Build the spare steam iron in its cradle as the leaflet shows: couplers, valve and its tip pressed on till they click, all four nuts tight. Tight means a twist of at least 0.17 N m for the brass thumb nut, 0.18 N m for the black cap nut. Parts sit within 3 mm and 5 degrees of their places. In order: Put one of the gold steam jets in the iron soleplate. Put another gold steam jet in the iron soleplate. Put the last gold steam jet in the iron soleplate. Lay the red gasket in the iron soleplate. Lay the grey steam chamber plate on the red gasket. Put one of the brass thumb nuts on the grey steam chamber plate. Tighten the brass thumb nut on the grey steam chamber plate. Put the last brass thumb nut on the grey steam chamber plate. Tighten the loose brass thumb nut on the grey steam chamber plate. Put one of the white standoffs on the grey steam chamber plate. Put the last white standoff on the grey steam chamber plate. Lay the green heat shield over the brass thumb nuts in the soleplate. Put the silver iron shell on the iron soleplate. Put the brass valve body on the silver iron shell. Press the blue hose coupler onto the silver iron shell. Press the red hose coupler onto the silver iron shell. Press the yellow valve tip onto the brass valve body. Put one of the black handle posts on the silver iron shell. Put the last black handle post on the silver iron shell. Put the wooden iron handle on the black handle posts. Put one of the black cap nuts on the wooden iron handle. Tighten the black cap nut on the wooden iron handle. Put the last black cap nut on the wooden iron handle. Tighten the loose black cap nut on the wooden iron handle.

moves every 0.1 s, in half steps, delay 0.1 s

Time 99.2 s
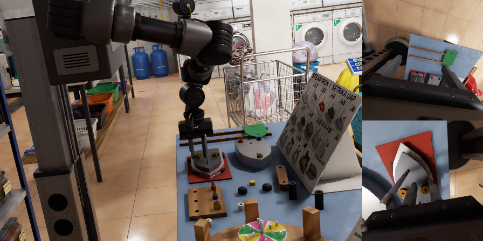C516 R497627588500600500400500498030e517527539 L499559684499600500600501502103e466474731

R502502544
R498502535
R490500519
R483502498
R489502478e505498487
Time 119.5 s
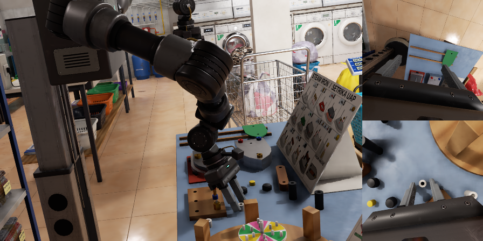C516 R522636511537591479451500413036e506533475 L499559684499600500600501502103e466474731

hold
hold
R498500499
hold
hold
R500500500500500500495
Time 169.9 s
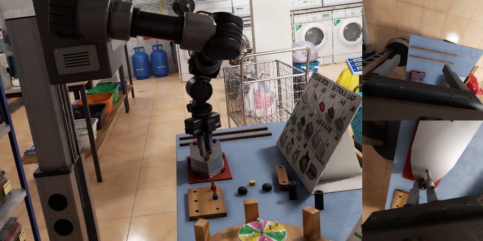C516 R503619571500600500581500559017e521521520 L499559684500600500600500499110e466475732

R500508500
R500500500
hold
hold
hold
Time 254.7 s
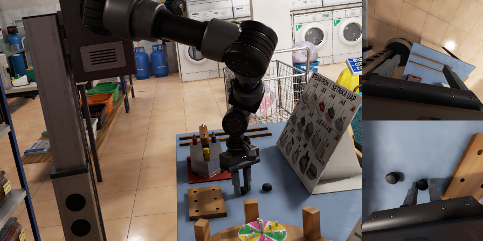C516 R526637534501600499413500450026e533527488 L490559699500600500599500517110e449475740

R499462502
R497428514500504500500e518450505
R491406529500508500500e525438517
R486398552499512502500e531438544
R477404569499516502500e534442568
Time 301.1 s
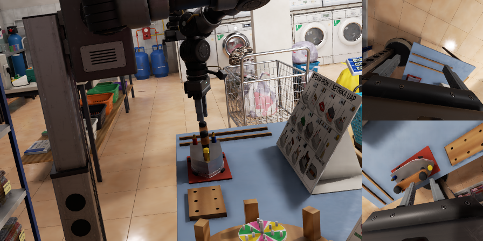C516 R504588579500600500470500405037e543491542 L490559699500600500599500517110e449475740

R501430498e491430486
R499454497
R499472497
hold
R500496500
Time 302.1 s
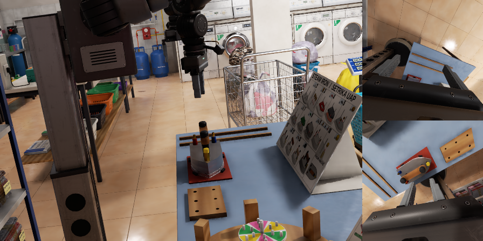C516 R504571578500600500470500404037e541475539 L490559699500600500599500517110e449475740

hold
hold
hold
hold
hold
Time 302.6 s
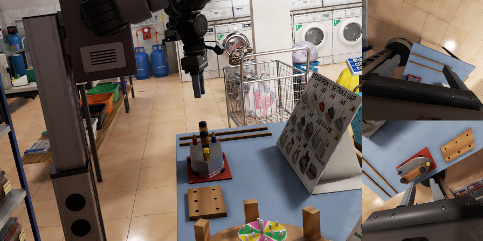C516 R504571578500600500470500404037e541475539 L490559699500600500599500517110e449475740

done
